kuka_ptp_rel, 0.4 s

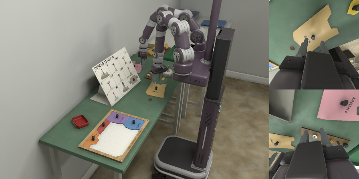R joints -4 42 28 86 1 25 -25, 470 -162 91, -1 0 -100, 48 -88 -1, 42. L joints -38 24 47 105 1 4 -4, 280 18 81, 0 0 -100, -65 -76 0, 42. Torso joints 805. Base. Camera -292 1740 1122, 34 -78 -53, -91 -41 1

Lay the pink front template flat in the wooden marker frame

R: PTP_REL {A1 6.99, A2 15.63, A3 -12.72, A4 -16.75, A5 -0.27, A6 13.56, A7 -6.77}
L: PTP_REL {A1 0.05, A2 0.92, A3 4.03, A4 -3.90, A5 0.10, A6 -1.06, A7 -0.15}
